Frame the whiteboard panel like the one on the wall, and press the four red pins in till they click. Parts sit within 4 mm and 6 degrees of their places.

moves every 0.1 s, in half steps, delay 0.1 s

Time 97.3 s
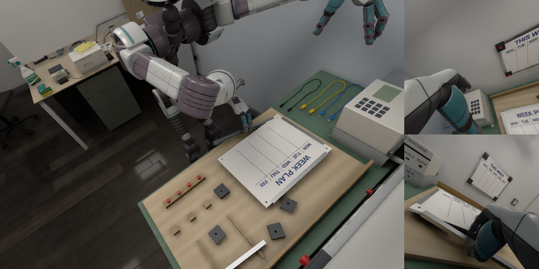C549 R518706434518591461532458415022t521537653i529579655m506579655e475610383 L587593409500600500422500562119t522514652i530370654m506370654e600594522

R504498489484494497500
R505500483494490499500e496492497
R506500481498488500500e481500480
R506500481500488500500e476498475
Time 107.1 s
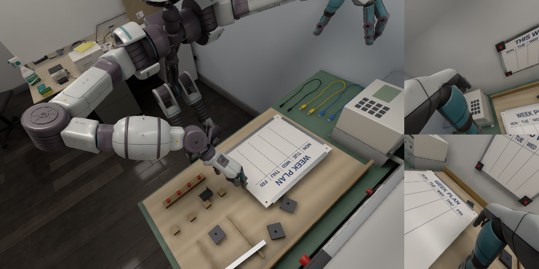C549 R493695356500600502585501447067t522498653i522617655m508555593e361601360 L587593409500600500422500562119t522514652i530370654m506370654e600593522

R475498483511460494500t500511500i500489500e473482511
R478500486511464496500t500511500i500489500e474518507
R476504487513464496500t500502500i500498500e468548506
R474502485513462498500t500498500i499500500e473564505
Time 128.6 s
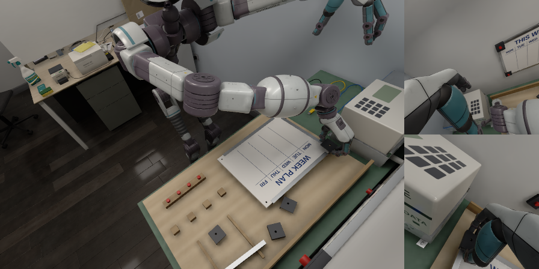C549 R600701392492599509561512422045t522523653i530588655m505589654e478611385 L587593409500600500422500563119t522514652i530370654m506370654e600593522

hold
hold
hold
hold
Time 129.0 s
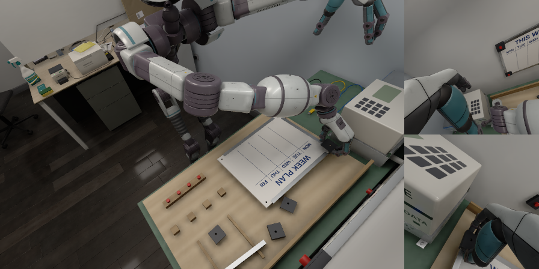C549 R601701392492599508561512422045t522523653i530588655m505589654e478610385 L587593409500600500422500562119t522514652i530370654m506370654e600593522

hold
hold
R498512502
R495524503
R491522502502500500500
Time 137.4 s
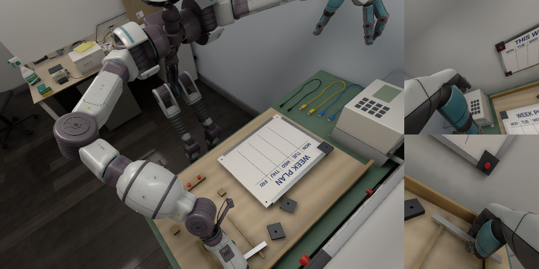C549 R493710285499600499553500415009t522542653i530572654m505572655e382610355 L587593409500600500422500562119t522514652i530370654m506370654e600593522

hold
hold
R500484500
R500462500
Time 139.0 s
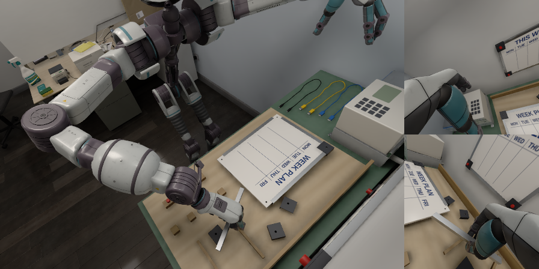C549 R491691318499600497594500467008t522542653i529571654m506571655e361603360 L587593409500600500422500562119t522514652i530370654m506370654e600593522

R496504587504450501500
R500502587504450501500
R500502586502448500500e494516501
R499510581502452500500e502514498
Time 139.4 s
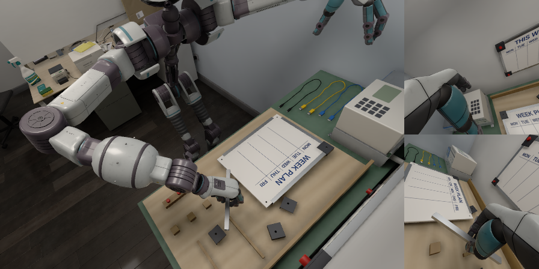C549 R490691336499600497600501502008t522542653i529571654m506571655e357606361 L587593409500600500422500562119t522514652i530370654m506370654e600593522

R498538563502464500500e509522496
R499566538504478501500e516532493
R499572518504490501500e518532493
R501554504
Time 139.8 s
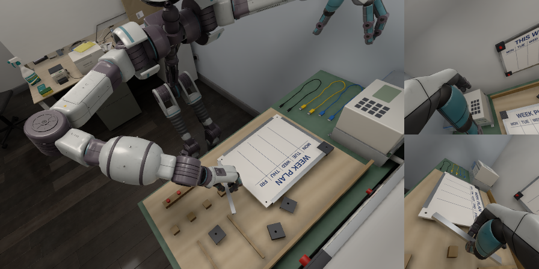C549 R489698349500600498596501529008t522542653i529571654m506571655e358610361 L587593410500600500422500562119t522514652i530370654m506370654e600594522

R500530500
R498516502
hold
hold
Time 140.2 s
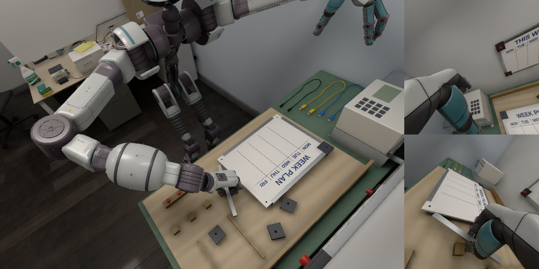C549 R489706350500600499595501530008t522542653i529571654m506571655e360614360 L587593409500600500422500562119t522514652i530370654m506370654e600593522

hold
hold
R505504505498496500500
R512506512496492499500
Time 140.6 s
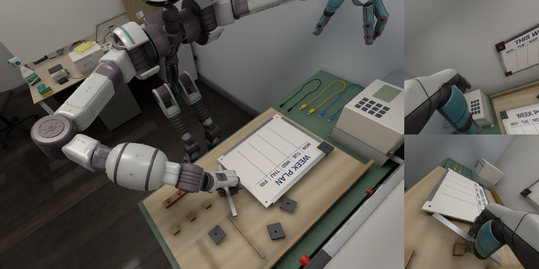C549 R489706350500600499595501530008t522542653i529571654m506571655e360614360 L587593409500600500422500562119t522514652i530370654m506370654e600593522

R513506515496492499500
R514502511496494499500
R511504508
R509506508
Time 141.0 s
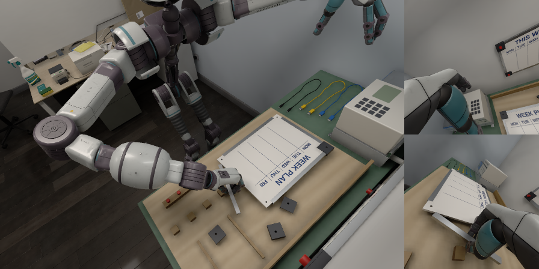C549 R492707352500600496594501535008t522542653i529571654m506571655e362614359 L587593409500600500422500562119t522514652i530370654m506370654e600593522

R507508505
R507508505
R506504503500502500500
R506498503500504500500
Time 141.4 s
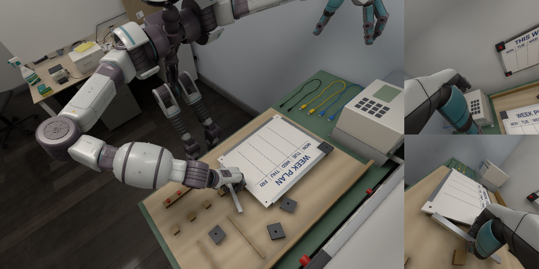C549 R494709353501600496594501535008t522542653i529571654m506571655e364615359 L587593409500600500422500562119t522514652i530370654m506370654e600593522

R506494503500506500500
R503496505500506500500
R502498502i501493498m500495497
hold
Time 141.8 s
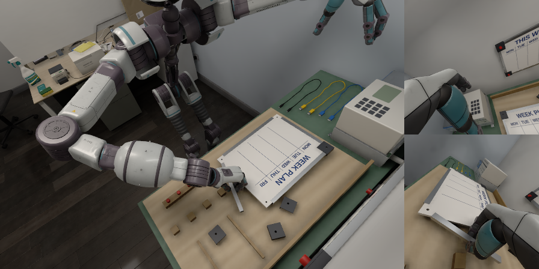C549 R495708354500600496595501532008t521542653i529571654m506571655e364614359 L587593409500600500422500562119t522514652i530370654m506370654e600593522

hold
Rt500507498i499497499m500497499
Rt499500500i499500500m500500501
Rt500499500i499501500
Rm500501500
Rt500500499i500501499
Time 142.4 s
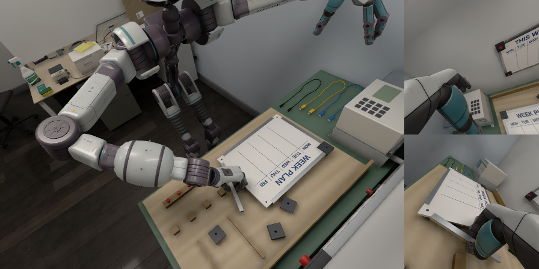C549 R495708354500600496595501531012t521540653i530573655m506572656e364614359 L587593409500600500422500562119t522514652i530370654m506370654e600593522

Rt500499500i500501500m500502500
Rt500495500i500505500m500506500
Rt500494500i500506500m500507499
Rt500497500m500505499
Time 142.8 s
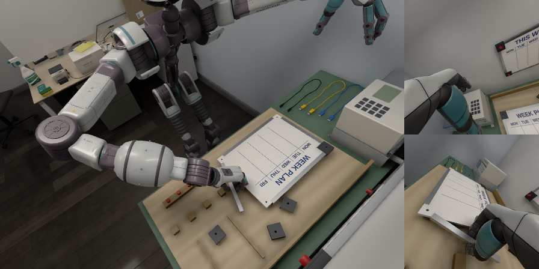C549 R495708354500600496595501531018t521538653i530576654m506576655e364614359 L587593409500600500422500562119t522514652i530370654m506370654e600593522

Ri500502500
Rt500502500
hold
R498500500503500493500
R496498499508500481500e468522510
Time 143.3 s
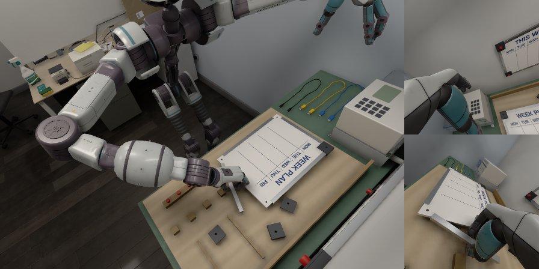C549 R495708354500600496595501531022t521537653i530579654m506580654e364614359 L587593409500600500422500562119t522514652i530370654m506370654e600593522

R491498496512500468500
R487496493514502460500
R482498501517502454500e429568533
R481500517515500452500e430562538
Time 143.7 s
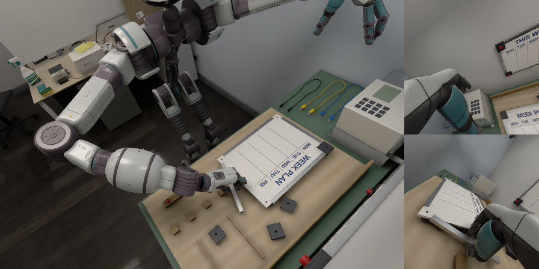C549 R494707355524597506592476530022t521537653i530579654m506580654e354623362 L587593409500600500422500562119t522514652i530370654m506370654e600593522

R485502526512500459500e445558534
R492500523507496473500e465550526
R501500516505492485500e490540512
R510500510503488493500e508528501
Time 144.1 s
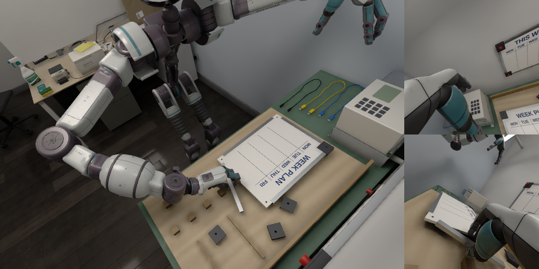C549 R493706360547587515582451530022t521537653i530579654m506580654e343634369 L587593410500600500422500562119t522514652i530370654m506370654e600593522

R515502507502486498500e517520495
R515500505500486500500e522516494
R511502506500488500500e519518496
R511498506500488500500e519516496
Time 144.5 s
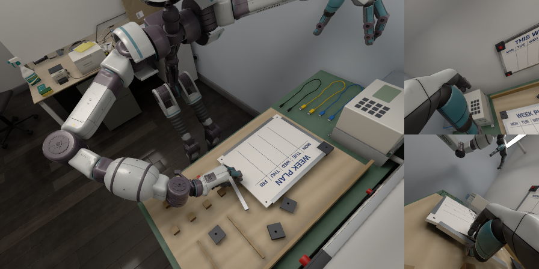C549 R495706361546586520578450537022t521537653i530579654m506580654e346639368 L587593409500600500422500562119t522514652i530370654m506370654e600594522

R513500509500486500500e522518494
R513498505500486500500e524516492
R513500505500486500500e523518494
R513500505500488500500e523518494
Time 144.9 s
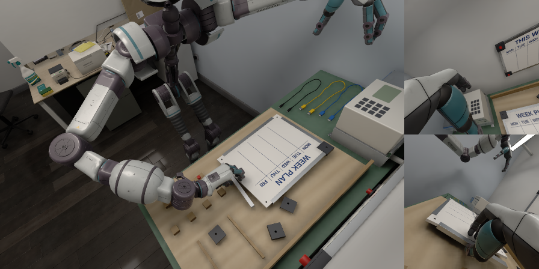C549 R497706363544586524574450544022t521537653i530579654m506580654e350642367 L587593409500600500422500562119t522514652i530370654m506370654e600594522

R513500505500488500500e525516495
R513500507502486500500
R511498504500488500500
R511500506500488500500
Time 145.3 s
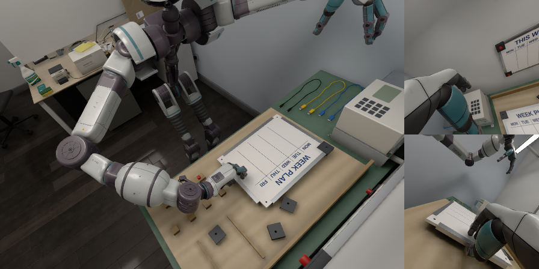C549 R500706364542586528570449551022t521537653i530579654m506580654e355645366 L587593409500600500422500562119t522514652i530370654m506370654e600593522

R509500504500490500500
R510498502500492500500
R506500503
hold
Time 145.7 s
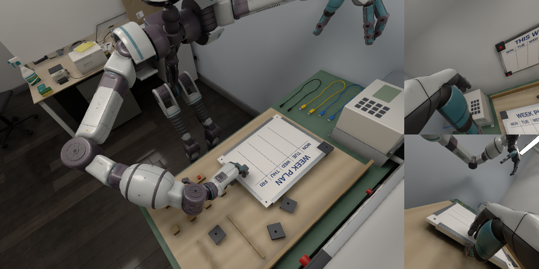C549 R501706365540586531566450555023t521536653i530579654m506580654e360647365 L587593409500600500422500562119t522514652i530370654m506370654e600593522

Rt500501500
hold
Rt500502500
R497492495497500504500t500498500i500504501m500504500
R487476485494500509500t500493500i500508501m500507500
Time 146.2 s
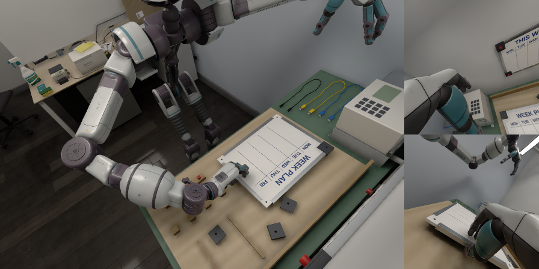C549 R501706365540587530567450555023t521535654i530579654m506580654e360647365 L587593409500600500422500562119t522514652i530370654m506370654e600593522

R493456474486502518500t500489499i500511500m500510500
R513438466480506529500t500488500i500511500m500511500e523424474
R536442450478512530500t500489500i500511500m500511500e549422469
R553470427483520523500e562450473
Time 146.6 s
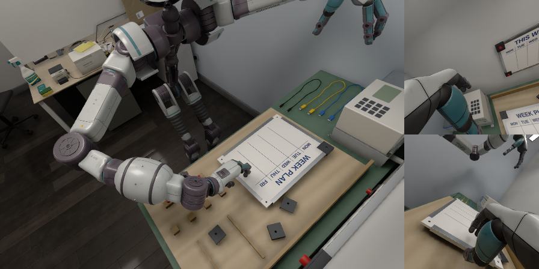C549 R501696358527594519575467558047t521524653i530591655m506592655e361637362 L586593409501600500422500562119t522514652i530370654m506370654e600593522

R560498410491524517500e569474479
R561508404493526515500e573482481
R561504402491526513500e576482484
R561504406491526513500e580482487
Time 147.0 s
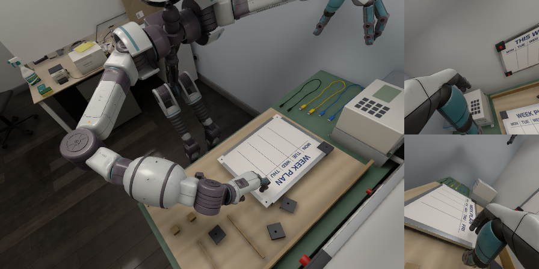C549 R513695339516598509587481546057t521519653i530597655m506597655e375629357 L587593409500600500422500562119t522514652i530370654m506370654e600594522

R563502406493526513500e585480490
R563506406493526515500e595482492
R557506415493524513500e586486496
R543506435494520509500e567490499
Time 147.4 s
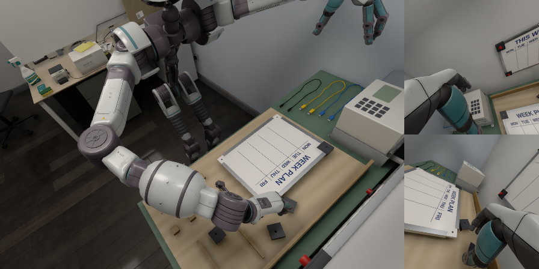C549 R526696320507600503595492529058t521519653i530597655m506597655e394626355 L587593410501600500422500562119t522514652i530370654m506370654e600593522

R526504458495512505500e542494502
R512500478496506501500e520496502
hold
hold
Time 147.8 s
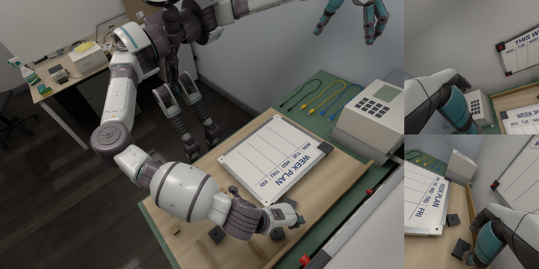C549 R531696312504600501598496522058t521519653i530597655m506597655e405624355 L587593409500600500422500562119t522514652i530370654m506370654e600593522

R500502500
hold
hold
hold
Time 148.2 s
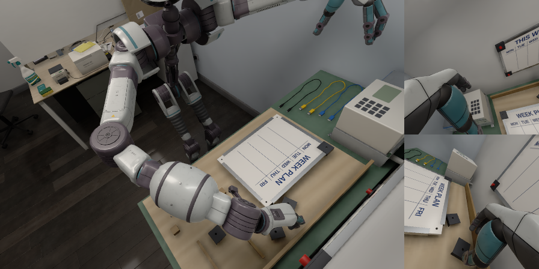C549 R531697312504600500598496522058t521519653i530597655m506597655e405624355 L587593409500600500422500562119t522514652i530370654m506370654e600593522

R500522500
R500546500500502500500
R500564502
R502560500e509526504
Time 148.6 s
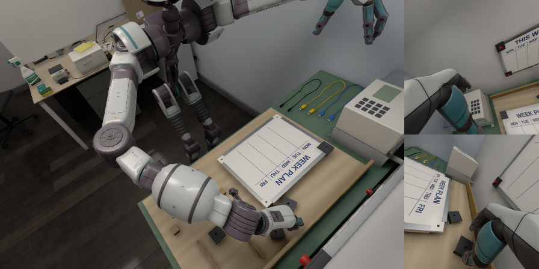C549 R531703312504600500598496521058t521519653i530597655m506597655e405627355 L587593410500600500422500562119t522514652i530370654m506370654e600593522

R500548500
R500530500500500500500
R500514502
R500506502
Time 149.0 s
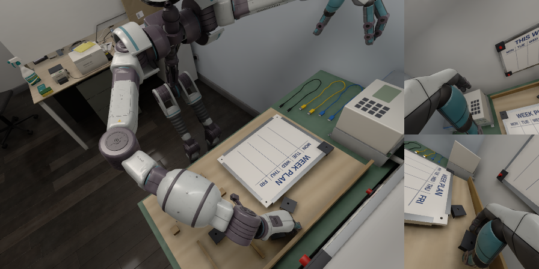C549 R531711312504600501598496521058t521519653i530597655m506597655e407632356 L587593409500600500422500562119t522514652i530370654m506370654e600593522

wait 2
Rt500503500i500497500m500498500
Rt500507500i500494500m500495500
Rm500495500
Rt500505500i500494500m500495500
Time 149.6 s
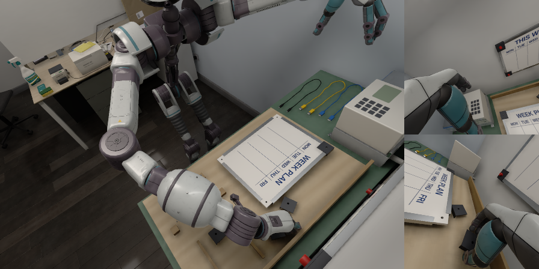C549 R531712312504600501598496521053t521521653i530594655m506595655e407632356 L587593409500600500422500562119t522514652i530370654m506370654e600593522

Rt500499500i500499500m500495500
Rt500501500i500498500m500499500
Rt501507499i500495499
Rt501513498i500492498m500499499
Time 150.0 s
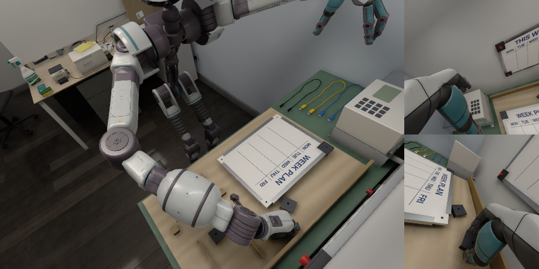C549 R531712312504600501598496521048t521523654i530591655m506591655e407632356 L587593409500600500422500562119t522514652i530370654m506370654e600593522

Rt501516497i500490498m500496499
hold
Ri500490498m500495499
hold
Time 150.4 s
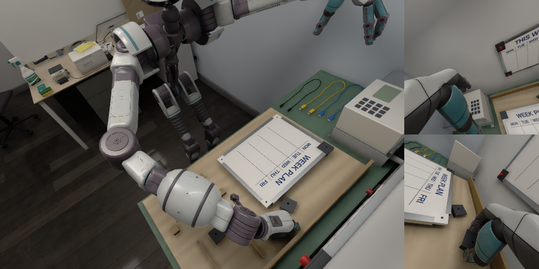C549 R531712312504600501598496521045t521525653i530590655m506591655e407632356 L587593409500600500422500562119t522514652i530370654m506370654e600593522

Ri500489498
R500498500
R502480500
R502458502
R499430508500496500500e487462493
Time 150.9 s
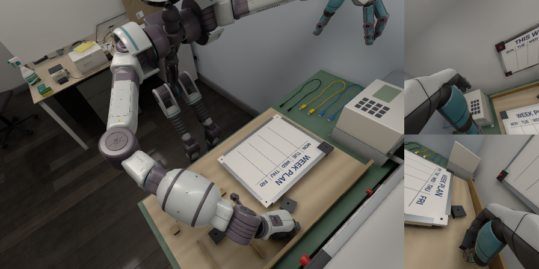C549 R531709312504600501598496521045t521525653i530590655m506591654e407632356 L587593409500600500422500562119t522514652i530370654m506370654e600593522

R492418519502488498500e481460494
R487436548503470493500e472484497
R479472577507454487500e465516502
R476500593507446485500e471536503
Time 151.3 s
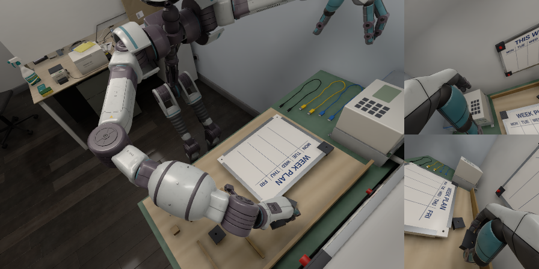C549 R529695320507600502593492535045t521525653i530590655m506591654e402625355 L587593410500600500422500562119t522514652i530370654m506370654e600593522

R478504585509448485500e481536504
R486522561508462491500e499534504
R494538529505482497500e507528503
R500532510504494499500
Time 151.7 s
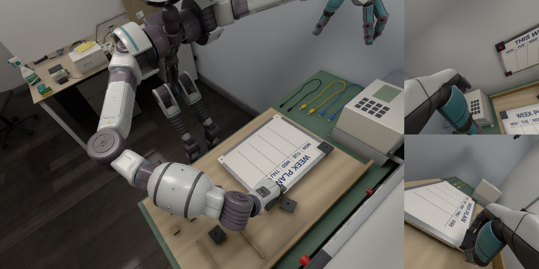C549 R525698335514599509577483561045t521525653i530590655m506591654e398632355 L587593409500600500422500562119t522514652i530370654m506370654e600594522

R500516502
hold
hold
hold
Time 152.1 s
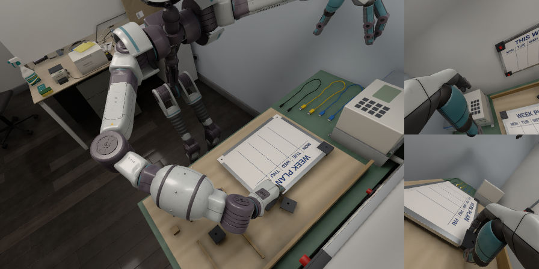C549 R525701335514598511576482562045t521525653i530590655m506591654e399635356 L587593409500600500422500562119t522514652i530370654m506370654e600594522

hold
R502514502
R501524506
R500522508498500500500
R500510510
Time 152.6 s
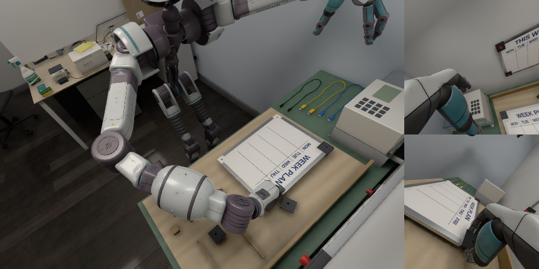C549 R526703336514598511576482562045t521525653i530590655m506591654e399636356 L587593409500600500422500562119t522514652i530370654m506370654e600594522

R502502513
R502502513
R501500506
hold
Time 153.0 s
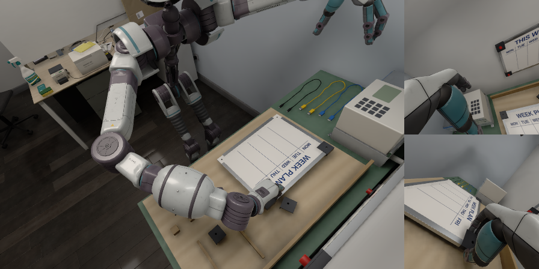C549 R526705338515598510576482562045t521525653i530590655m506591654e398637356 L587593410500600500422500562119t522514652i530370654m506370654e600594522

hold
Rt502511498i499493499m500496499
Rt501504500i500498500m500499500
Rt500499500i500501500m500501500
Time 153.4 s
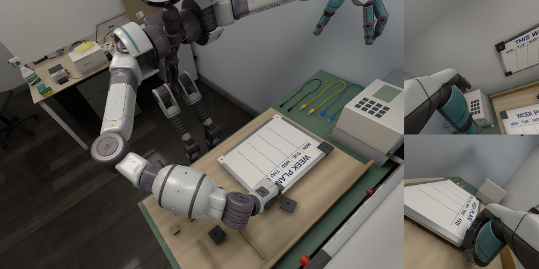C549 R526705338515598510576482562045t521525653i530590655m506591654e398637356 L587593409500600500422500562119t522514652i530370654m506370654e600594522

hold
Ri500501500m500501500
Rt500499500i500501500m500501500
Rt500498500i500503500m500503500
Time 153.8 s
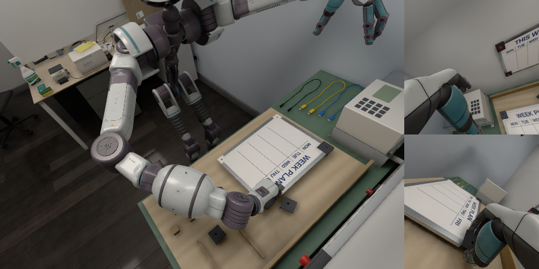C549 R526705338515598510576482562048t521523653i530591655m506592655e398637356 L587593409500600500422500562119t522514652i530370654m506370654e600594522

Rt500497500
Rt500498500
Rt501500500i500501500
hold
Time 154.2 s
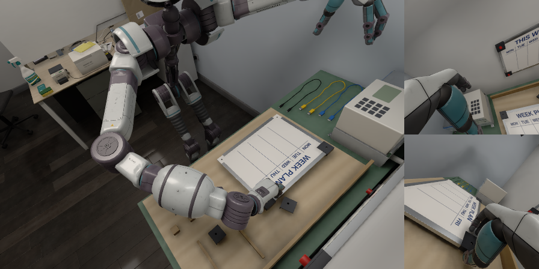C549 R526705338515598510576482562053t521521653i530594655m506595655e398637356 L587593409500600500422500562119t522514652i530370654m506370654e600594522

hold
R500482500t500498500i500503500m500502500
R504462499500500502500e503476496
R523452494497492506500e535466497
R550460495492482509500e580468499
R579480493490474512500e629476508
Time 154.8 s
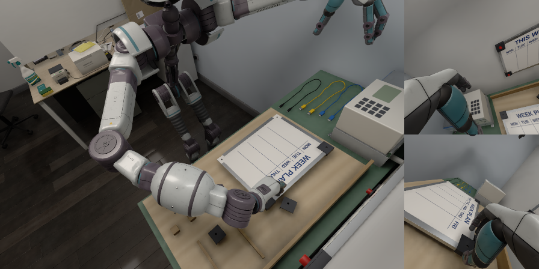C549 R527698337513599510576484563057t521519653i530597655m505597655e400633355 L586593409501600500422500563119t522514652i530370654m506370654e600593522

R596498488487470516500e661480522
R583506491487474514500
R558504495488480510500
R529498495
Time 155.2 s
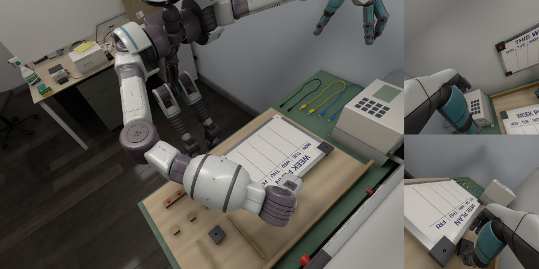C549 R544697336503600504563495578058t521519653i530597655m505597655e428629359 L587594409500600500422500562119t522514652i530370654m506370654e600593522

R513498498495496503500
R502500498498498502500
hold
R502502500
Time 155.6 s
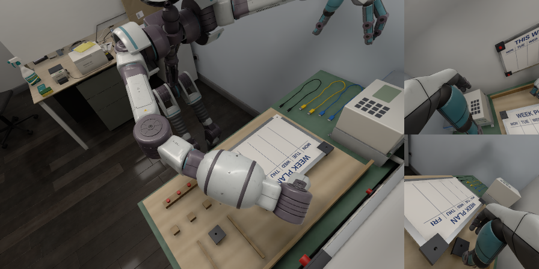C549 R547696335500600500559500581058t521519653i530597655m505597655e437628361 L586593410501600500422500563119t522514652i530370654m506370654e600593522

hold
hold
hold
R496510501500492500500
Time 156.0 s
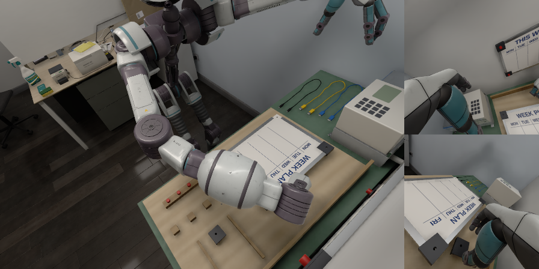C549 R548697335500600500559500581058t521519653i530597655m505597655e437628361 L587593409500600500422500562119t522514652i530370654m506370654e600593522

R496524501500484500500
R495542503502484500500
R498548502502488500500
R498548500500494500500
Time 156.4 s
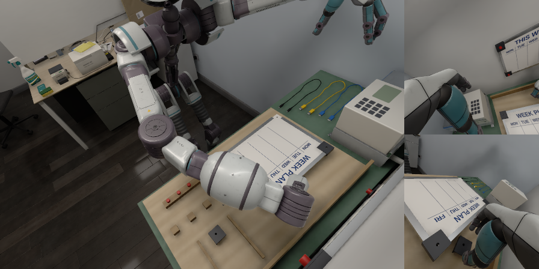C549 R547701336500600501552499585058t521519653i530597655m505597655e440631363 L587593410500600500422500562119t522514652i530370654m506370654e600593522

R500542500e513516509
R498536500e507510505
R500524500
R500514500
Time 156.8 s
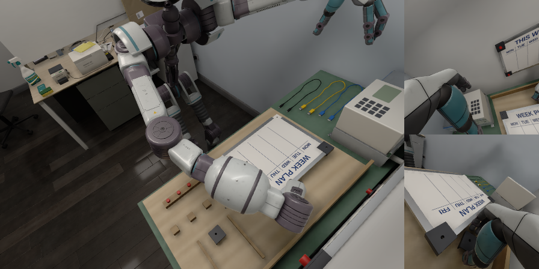C549 R546710335500600501550499587058t521519653i530597655m505597655e443635365 L587593409500600500422500562119t522514652i530370654m506370654e600593522

hold
hold
hold
Rt500504500i500496500m500496500
Rt500506500i500495500m500495500
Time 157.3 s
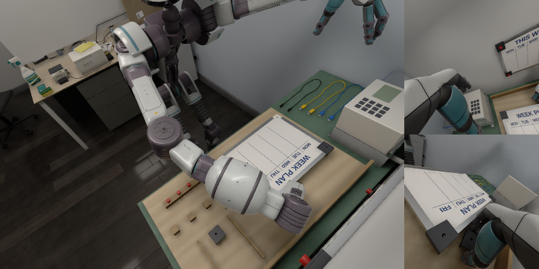C549 R546712335500600501550499587057t521519653i530597655m505597655e443636365 L587593409500600500422500562119t522514652i530370654m506370654e600593522

Ri500494500m500495500
Rt500504500i500494500m500495500
Rt500499500i500494500m500494500
Rt500501500i500499500m500499500
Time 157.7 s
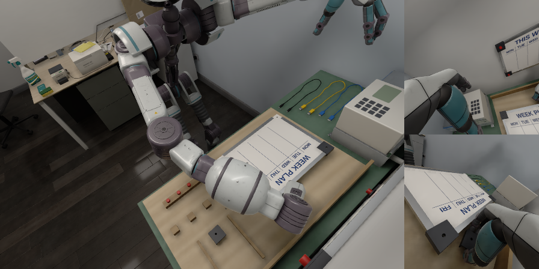C549 R546712335500600501550499587047t521523653i530591655m506591655e443636365 L587593409500600500422500562119t522514652i530370654m506370654e600593522

Rt501507499i500497499m500500499
Rt501514498i500495499m500499499
Rt501516497i500492498m500496498
Rt501514498i500491498
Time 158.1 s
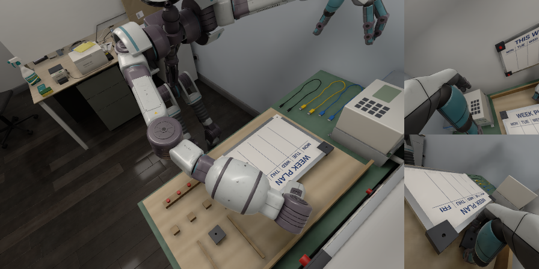C549 R546712335500600501550499587045t521525653i530591655m505591654e443636365 L587593409500600500422500562119t522514652i530370654m506370654e600593522

Rt501514498i500489498m501494499
hold
hold
Rm500495499
